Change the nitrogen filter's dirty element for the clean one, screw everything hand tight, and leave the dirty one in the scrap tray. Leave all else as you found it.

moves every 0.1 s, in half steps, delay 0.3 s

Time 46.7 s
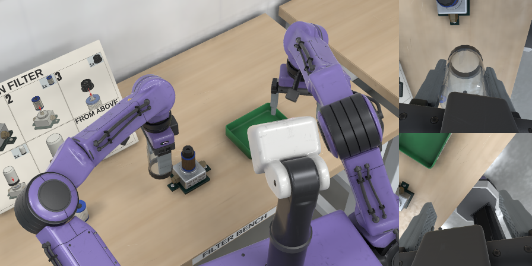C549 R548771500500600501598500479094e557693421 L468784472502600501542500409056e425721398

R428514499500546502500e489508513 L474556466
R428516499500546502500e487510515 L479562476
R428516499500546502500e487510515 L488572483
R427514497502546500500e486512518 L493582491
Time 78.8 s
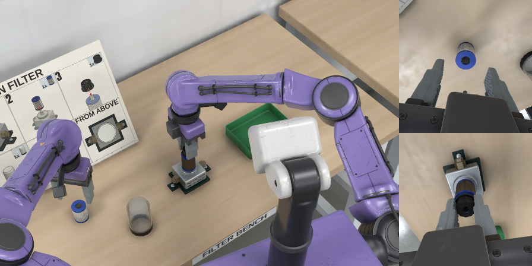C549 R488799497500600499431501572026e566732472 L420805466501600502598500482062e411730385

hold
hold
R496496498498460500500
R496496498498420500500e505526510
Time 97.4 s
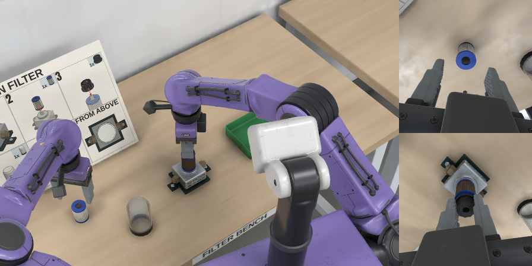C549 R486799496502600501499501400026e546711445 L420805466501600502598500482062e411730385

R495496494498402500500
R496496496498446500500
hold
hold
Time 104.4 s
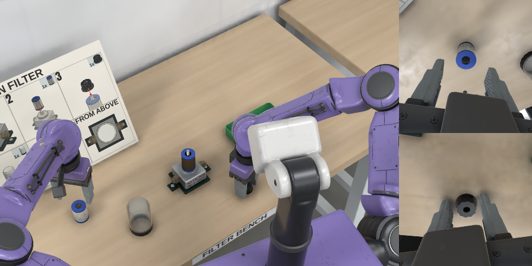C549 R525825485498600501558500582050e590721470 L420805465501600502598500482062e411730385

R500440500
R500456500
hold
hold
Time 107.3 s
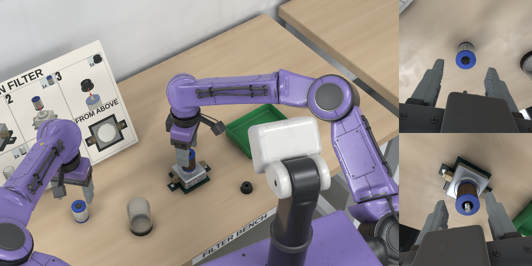C549 R488802495498600500527501596057e563726468 L420805466501600502598500482062e411730385

R500510500500500500503
R500522502500500500496
R502532502
R502534502500500500497
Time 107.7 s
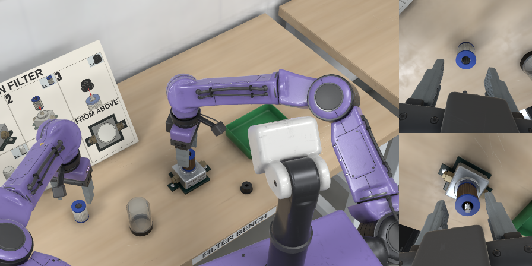C549 R488802495498600500527501596060e563726468 L420805466501600502598500482062e411730385

R502534502
R502532500
R502524500
hold
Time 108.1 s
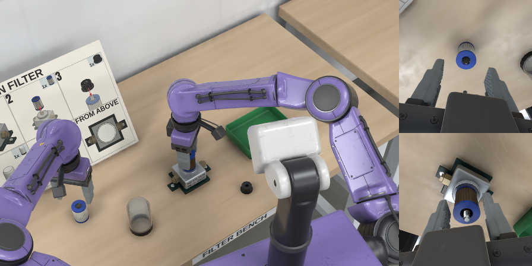C549 R488807495498600500527501596050e562728469 L420805466501600502598500482062e411730385

hold
hold
hold
R500498500500500500493
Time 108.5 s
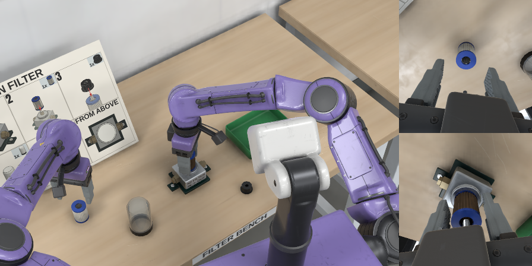C549 R488810495498600500527501596050e562729469 L420805466501600502598500482062e411730385

hold
R500498500500500500493
R500500500
R500500500500500500493
hold
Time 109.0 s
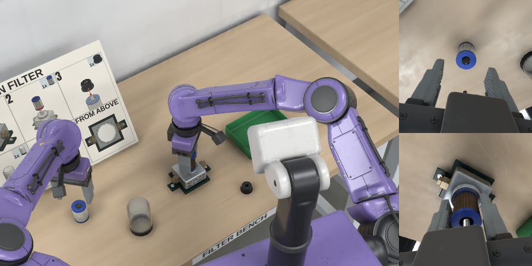C549 R488810495498600500527501596036e562729469 L420805466501600502598500482062e411730385

R500500500500500500493
R500500500500500500504
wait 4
R500498500
R500496500
R500494500
R502494500
R502494500
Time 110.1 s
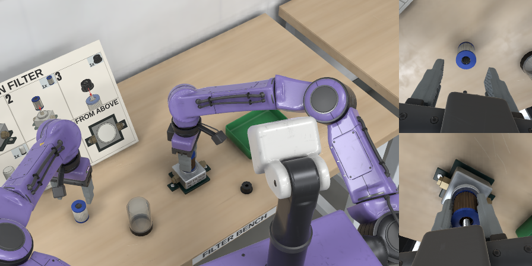C549 R488810495498600500527501596035e562729469 L420805466501600502598500482062e411730385

R502494500
R500494500
R500494500
hold
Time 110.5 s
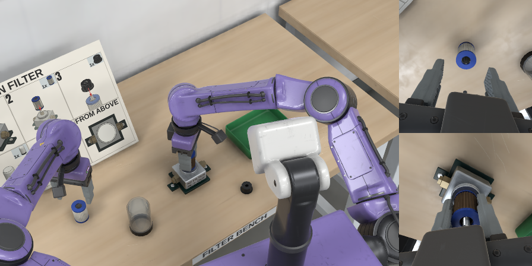C549 R488809495498600500527501596035e562728469 L420805466501600502598500482062e411730385

hold
hold
R500486500e504500502
R500472500
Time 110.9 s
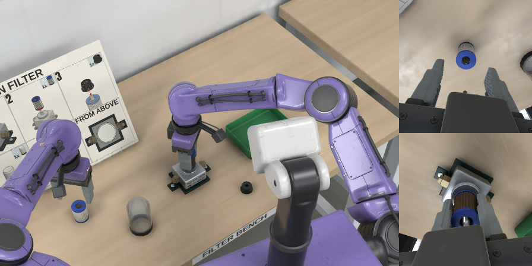C549 R488808496498600500527501596035e562728469 L420805466501600502598500482062e411730385

R500462500
R500458500
R500458500
R500458500
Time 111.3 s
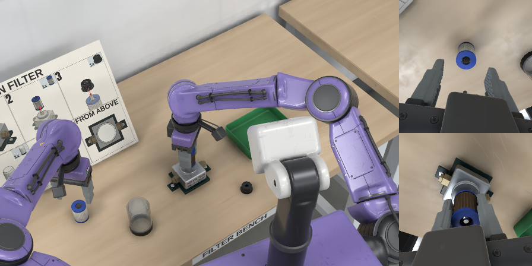C549 R488805496498600500527501596035e563727469 L420805466501600502598500482062e411730385

R500458500
R500458500
R500452500
R504452502500498500500
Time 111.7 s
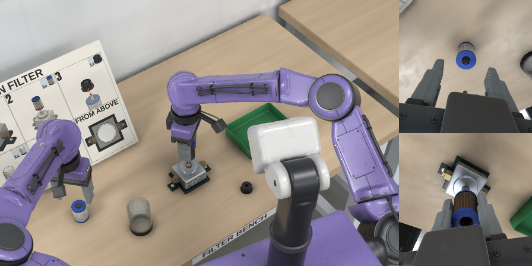C549 R488798496498600500527501596035e564724468 L420805466501600502598500482062e411730385

R524458516500490500500e524492504
R548472533500480500500
R572496551500474500500
R585514562500472500500
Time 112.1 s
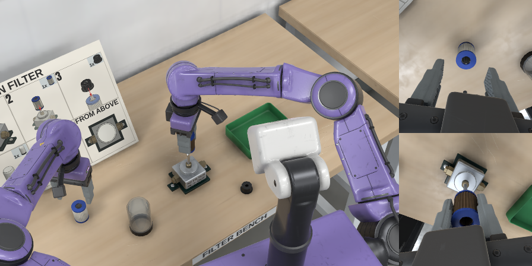C549 R489790496498600500526501597035e565721466 L420805465501600502598500482062e411730385

R589524567500472498500
R589528567500472498500e565528526
R589528567500472498500
R589528567500474500500
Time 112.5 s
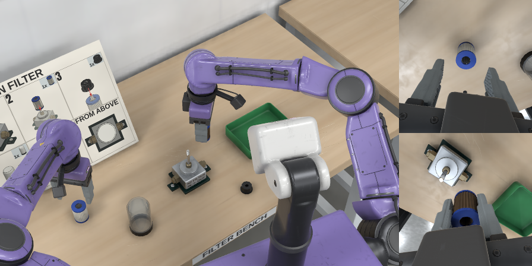C549 R502791505498600499510501599035e575723470 L420805466501600502598500482062e411730385

R589528567500474500500
R589528567500474500500e556534514
R589530567502472500500
R587530566502474500500 L500502500500500500496
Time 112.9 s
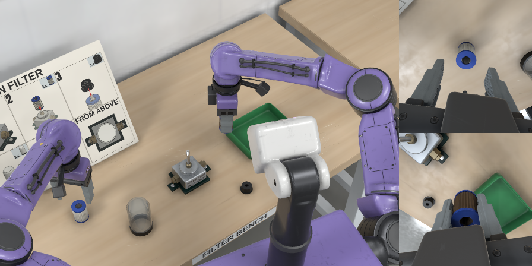C549 R516796517498600499495501600035e586728473 L420805466501600502598500482062e411730385

R572538555502478500500 L500516500
R554544541500486500500 L502532500500500500496
R537550530500492498500 L502548498
R529554523500494498500 L500552498
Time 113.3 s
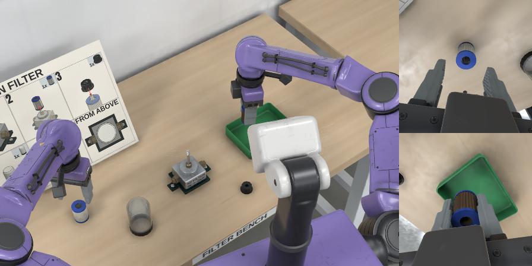C549 R531801528498600499480501598035e594734475 L420805466501600502598500482058e411730385

R520554516e507532507 L500546498
R511556509 L500536498
R504558504 L502530500
R502556500 L500528500500500500497
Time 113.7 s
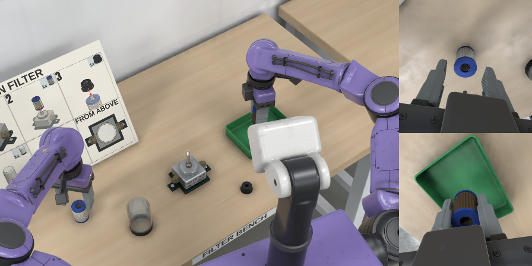C549 R536810532499600498475501597035e595738477 L420813465501600502598499482054e411733387

R500544500 L500528500
R500528500 L498528500
R500516500 L500526500e496518502
R500512498 L500526498
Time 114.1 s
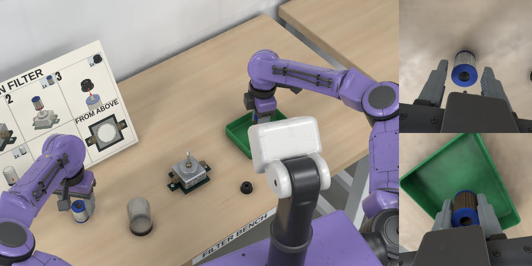C549 R537819533499600499475501597035e595743478 L420818465501600501598499482051e411735388

R500510498 L500518498
R500510500
R500506500
L502500500
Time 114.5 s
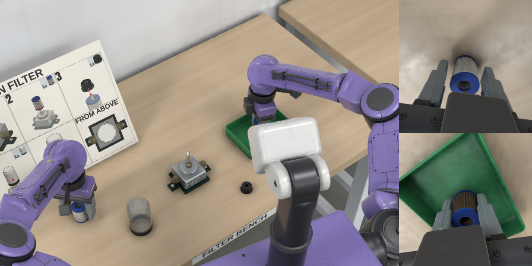C549 R537821533499600499475501597035e595744478 L420823465501600501598500482051e410737389

hold
hold
R500504500500500500521 L498500502500500500493
R500502500
L496500504
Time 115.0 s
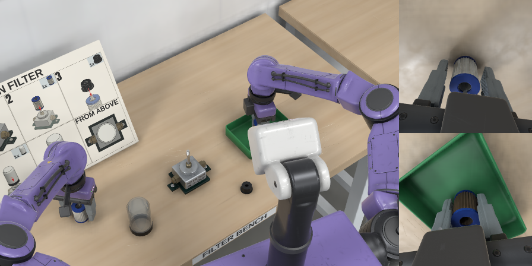C549 R537822533499600499475501597035e594744478 L420823465501600502598500482051e410737389

L498500502
hold
hold
hold
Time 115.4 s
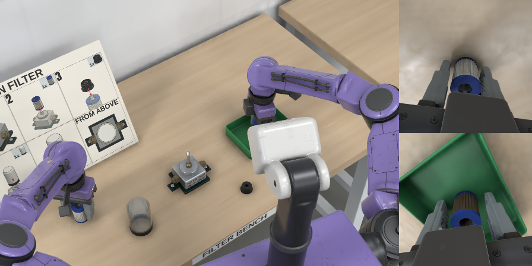C549 R537822533499600499475501597056e594744478 L420823466501600502598500482044e410737389

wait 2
L500500500500500500493
hold
L500500500500500500493
hold
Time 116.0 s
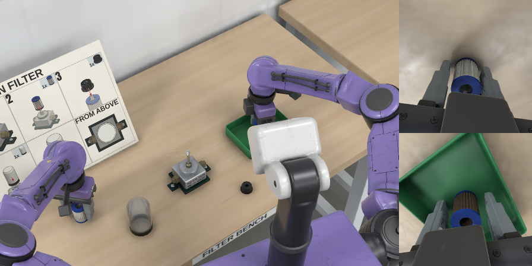C549 R537822533499600499475501597056e594744478 L420823466501600502598500482037e410737389

hold
hold
L500500500500500500493
L500500500500500500504
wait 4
R500482500 L500484498
R500464500 L500468498
R500450500 L500454500
R502446498 L502448500
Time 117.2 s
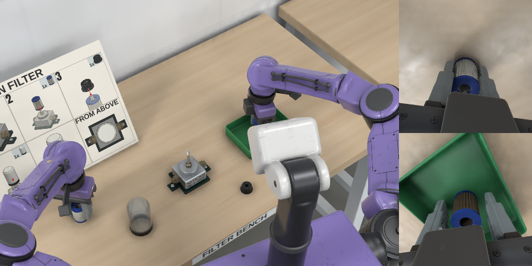C549 R537822533499600499475501597056e594744478 L420823466501600502598500482034e410737389

R500444498 L513442505500494500500
R500446498500498500500 L523432512500486500500
R503452486500490500500 L532426515500480500500e517466506
R509460473500480500500e531486491 L538426518500478500500
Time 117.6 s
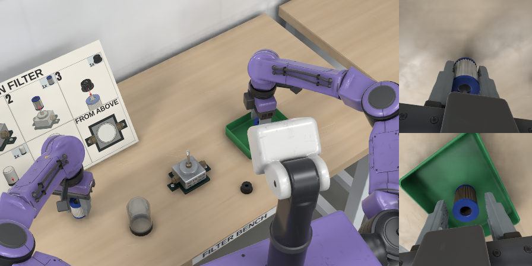C549 R537814533499600499475501597056e595740477 L420816466501600502598500482034e411734387

R514468462500474500500 L555438525500476498500
R514470458500470500500 L576456532500472498500
R516470458500470500500 L590466539500470500500
R514472458498472500500 L597472542500468500500
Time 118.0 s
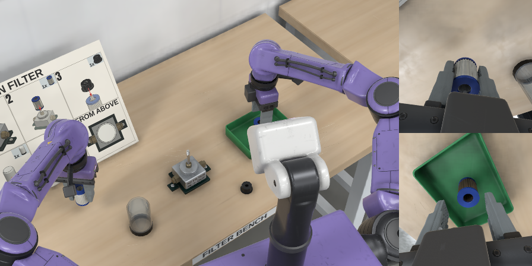C549 R537806530499600499469501595056e599737475 L425804468500600502600500493034e414728389

R511478471498480500500 L599472542500468500500e558472552
L599472542500468500500
R501496494 L599474542500468500500
L599474542500468500500e565482548
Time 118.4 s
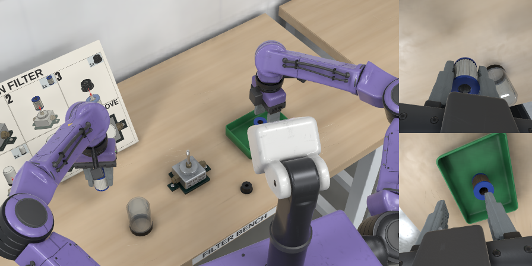C549 R540802524499600499454500589056e606735473 L440798475500600502599500510034e423722397

L599474542502468500500
L599472542502468500500
L597472542502468498500
L597472542500468498500
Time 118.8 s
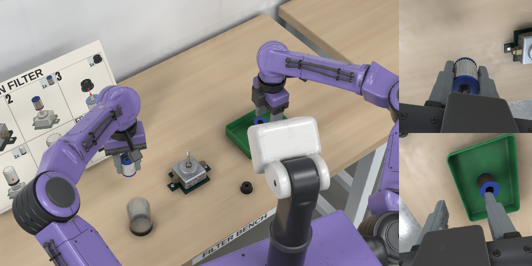C549 R540801522499600499451501587056e606735473 L456794482500600501596500528034e434719405

L591480541500472498500e571506541
L584490538500478500500
L578500536502482500500
L572504535502484500500
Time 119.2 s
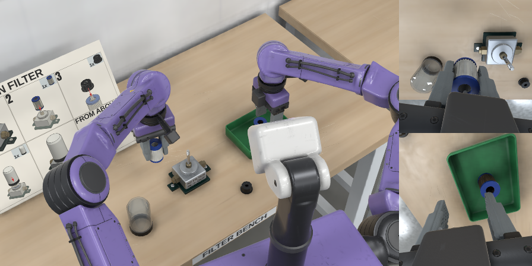C549 R540801522499600499451501587056e606734473 L472789489500600501589499546034e447717412

L551510525502488500500
L527514513
L510518503
L502518500
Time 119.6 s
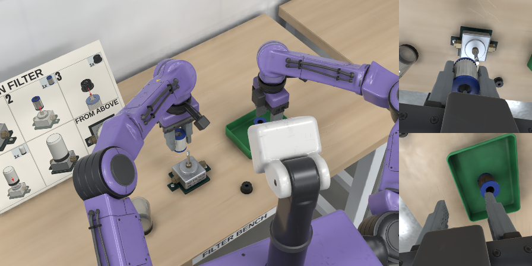C549 R540801522499600499451501587056e606734473 L485789495500600502583500555034e458720418

L500514498
hold
hold
hold
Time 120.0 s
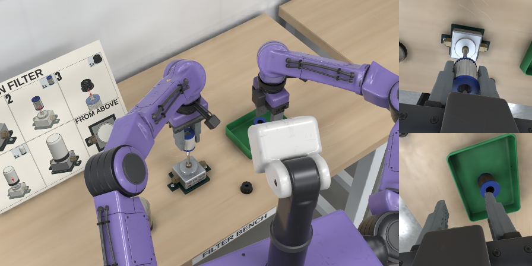C549 R540801522499600499451501587056e606734473 L488792496500600502582499557034e458721419

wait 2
L500506500
L500514500
L500520498
L498522498
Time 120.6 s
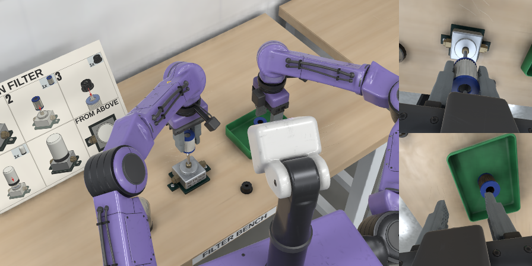C549 R540801522499600498451501587056e606734473 L488793496500600502582499557034e458721419

L498524498
L500526500e493514507
L500530500
L500530500
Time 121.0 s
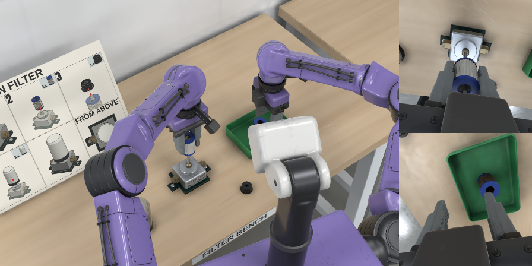C549 R540801522499600498451501587056e606734473 L488796496500600502582499557034e458722420

L500532498
L500532498
L500532500
L500530500
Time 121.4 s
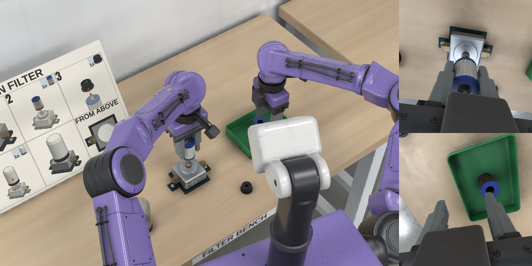C549 R540801522499600498451501587056e606734473 L488801496500600502582499557034e457725421

L500522500
hold
hold
hold
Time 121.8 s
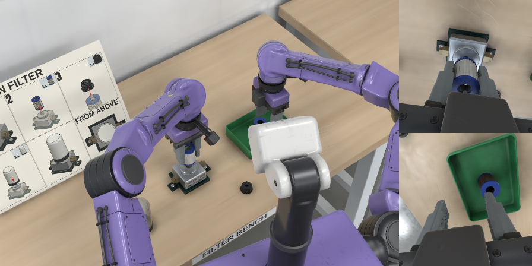C549 R540801522499600498451501587056e606734473 L488806496500600502582499557034e457726422

L500500502
L500502504
L500504504
L500506502
L500508500
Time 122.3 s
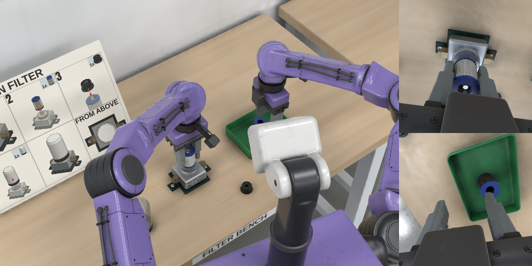C549 R540801522499600498451501587056e606734473 L488807496500600502582499557034e457727422

L500510500
L500510500
L500510500
L500512500
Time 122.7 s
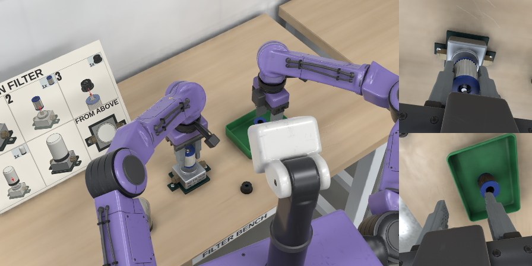C549 R540801522499600498451501587056e606734473 L488808496500600502582499557034e457728422

L500512500
L500510500
L500508500
L500506500
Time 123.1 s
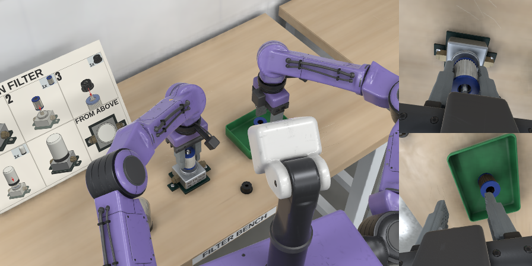C549 R540801522499600499451501587056e606734473 L487810496500600502582499557034e458728423

hold
hold
L500502500500500500522
L500500500
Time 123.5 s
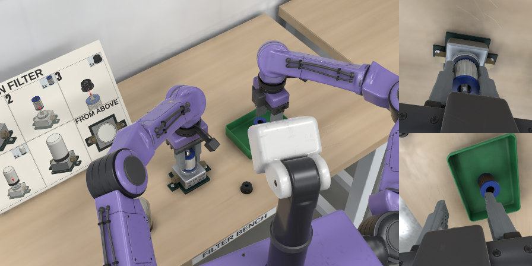C549 R540801522499600499451501587056e606734473 L488811496499600502582499557034e458728423

hold
L500494500
L500478500
L500458500
